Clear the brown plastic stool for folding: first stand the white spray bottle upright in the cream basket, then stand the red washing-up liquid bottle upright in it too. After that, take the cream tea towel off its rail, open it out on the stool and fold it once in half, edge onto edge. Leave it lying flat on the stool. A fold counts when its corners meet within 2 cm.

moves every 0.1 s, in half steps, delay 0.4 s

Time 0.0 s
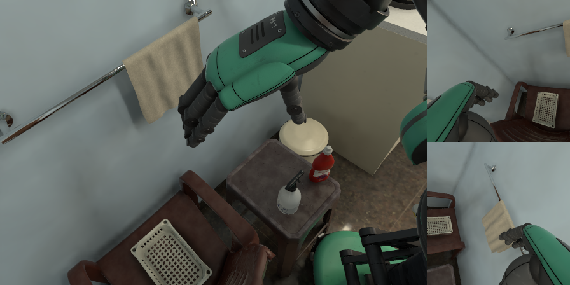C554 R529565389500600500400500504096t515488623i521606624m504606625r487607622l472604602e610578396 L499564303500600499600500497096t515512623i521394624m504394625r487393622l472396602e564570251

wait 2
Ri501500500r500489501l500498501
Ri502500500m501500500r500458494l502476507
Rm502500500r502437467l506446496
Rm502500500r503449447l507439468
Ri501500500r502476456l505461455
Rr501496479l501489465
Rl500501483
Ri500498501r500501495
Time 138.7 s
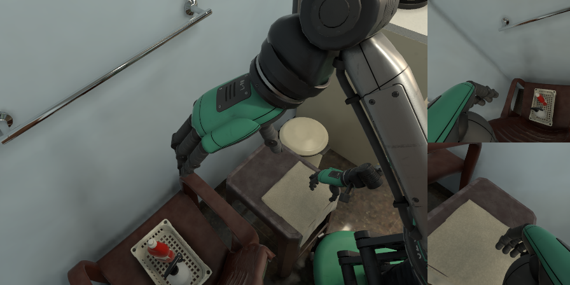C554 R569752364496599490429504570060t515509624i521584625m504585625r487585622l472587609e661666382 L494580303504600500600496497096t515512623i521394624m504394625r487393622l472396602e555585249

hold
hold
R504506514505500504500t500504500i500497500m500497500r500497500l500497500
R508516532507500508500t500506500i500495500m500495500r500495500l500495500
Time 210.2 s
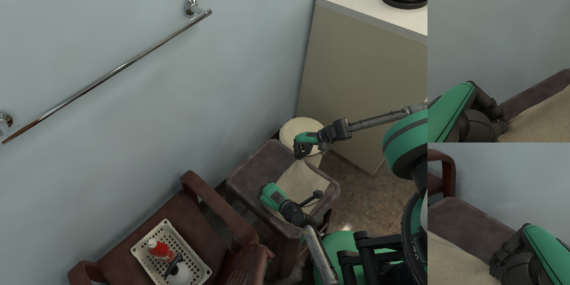C554 R554752405481596480424499565000t516540624i522550626m503545624r488547622l473549609e656665389 L522753369485588544561544434000t515459624i522449626m503453625r488453622l473451609e559702249

Re500506484 Le471552492
Re506518474 L499496502e473550496
Re506526467 Le474548497
R500500500e505526468 L502500501e478542498
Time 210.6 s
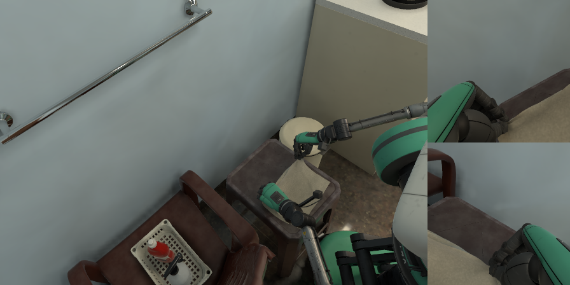C554 R554752405481596480424499565000t516540624i522550626m503545624r488547622l473549609e656665388 L522753368485588544561543434000t515459624i522449626m503453625r488453622l473451609e552714246

Re503522474 Le483538499
Re501516480 Le487530500
R500502500 L500500500
Re499506494 Le494510501
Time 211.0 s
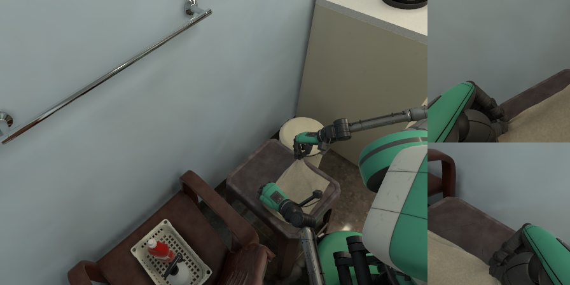C554 R554752405481596480424499565000t516540624i522550626m503545624r488547622l473549609e657668383 L522753369485588544561543434000t515459624i522449626m503453625r488453622l473451609e548721245

hold
hold
hold
R503500500
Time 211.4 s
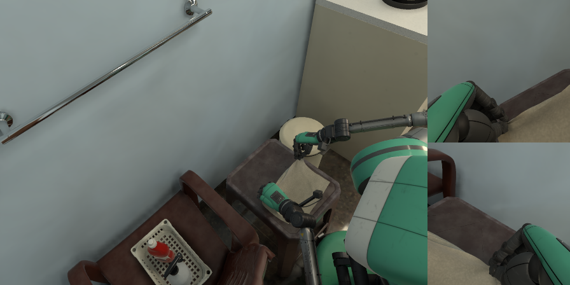C554 R554752405481596480424499565000t516540624i522550626m503545624r488547622l473549609e657672379 L522753369485588544561543434000t515459624i522449626m503453625r488453622l473451609e545728245

hold
R500500500
hold
hold
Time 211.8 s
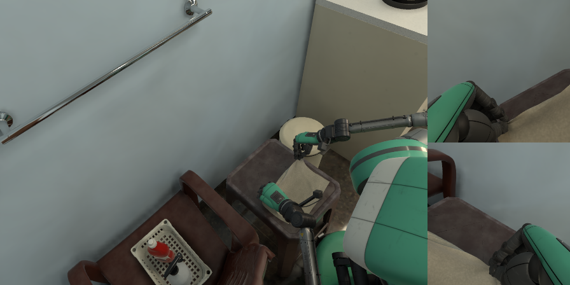C554 R554752405481596480424499565000t516540624i522550626m503545624r488547622l473549609e657672379 L522753369485588544561544434000t515459624i522449626m503453625r488453622l473451609e545728245

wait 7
R495504503501500498500e500520500 L495506503e495496503
R491512508504500498500e498540499 L490514510500498500500e488490508
R484522513507502495500e494562498 L482522516498498499500e483482518
R478528518509502495500e488578498 L477528520497498498500e488484524
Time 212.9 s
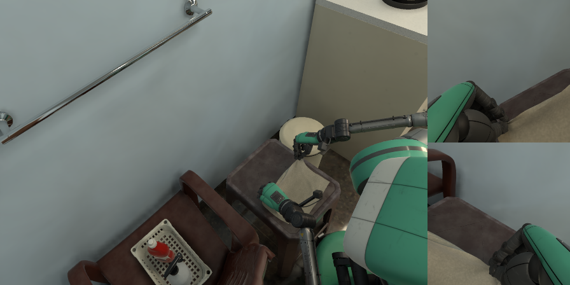C554 R554752405481596480424499565000t516540624i522550626m503545624r488547622l473549609e657672379 L522753369485588544561544434000t515459624i522449626m503453625r488453622l473451609e545728245

R472532519511502496500e483584496 L471532523497498498500e496488530
R472536519514502496500e479574501 L471538523497498498500
R475536518517502495500 L473536524495498496500
R476536517518502497500 L474534523495498496500
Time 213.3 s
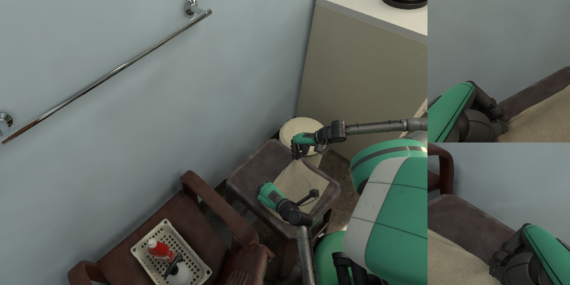C554 R551756408484597484424498565000t516540624i522550626m503545624r488547622l473549609e656684378 L519758372485589543562542434000t515459624i522449626m503453625r488453622l473451609e542725249

R478532515515500497500 L477530520494498498500
R482528513512500497500 L482526516491498498500
R487520510508500499500 L487518513
R493512505506502499500 L492512507496500499500
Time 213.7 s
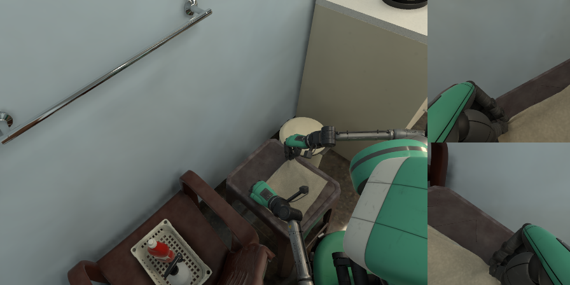C554 R546763412486599493425494566000t516540624i522550626m503545624r488547622l473549609e652694379 L514765376487591540564539434000t515459624i522449626m503453625r488453622l473451609e543724254

R498504503 L496506502
R499500502
R500500500
hold
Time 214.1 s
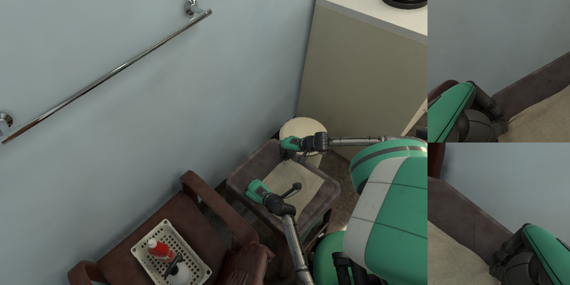C554 R543768415488599500425491565000t516540624i522550626m503545624r488547622l473549609e648702379 L510770379487592536565535433000t515459624i522449626m503453625r488453622l473451609e544722261

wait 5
R499500502 L499500502
R498502503498500496500 L495502503
R496506505497502495500 L491502508
R493506505495504493500 L488502511498502499500
R493508505493504492500 L487502510497502500500
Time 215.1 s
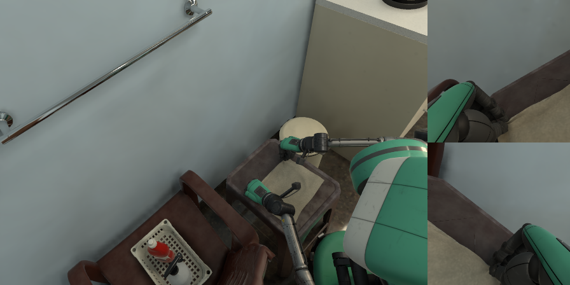C554 R543769415488599501425490566000t516540624i522550626m503545624r488547622l473549609e648704379 L510770379488593535565534432000t515459624i522449626m503453625r488453622l473451609e544721262

R492506507493502492500 L487502510497500500500
R493506505495502493500 L491502508497500500500
R498504503495502496500 L493502505
hold
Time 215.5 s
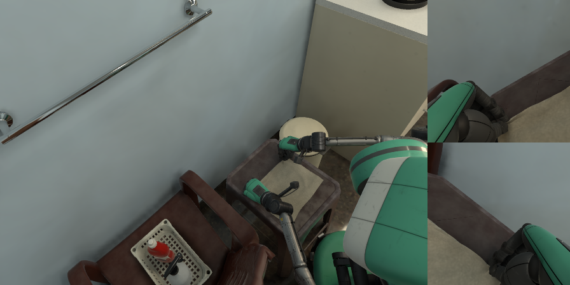C554 R542770416492600499426495567000t516540624i522550626m503545624r488547622l473549609e645704382 L508771381488593535565534432000t515459624i522449626m503453625r488453622l473451609e544719265

hold
L500498500
hold
hold
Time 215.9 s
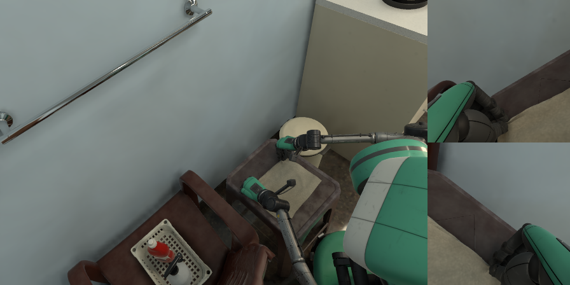C554 R541771416496600495427500568000t516540624i522550626m503545624r488547622l473549609e643704385 L506772383488594533565533431000t515459624i522449626m503453625r488453622l473451609e544718267

hold
R499498502t504535481i497478489 Lt505463479m502511494
Rt503524488i498487494m502497497r500504500l498505501 Lt503474486i498515493m502503496r499495500l498495501
R498498503t500502497i499506500m501511501r499514501l498514501 Lt501497497i499497499m500490499r500490500l498486501
R498498503t499486500i500516499m500518501r499520500l500520500 L500498500t499514500i498485500m499482500r499481500l500480501
R496498505t499483501i500517499m500521501r500517501 Lt498518501i496485500m500484500r500486500l501485500
R496498505t500483502i500515499r501510499l501508499 L499498502t499519501i498485499m500486500r501492499
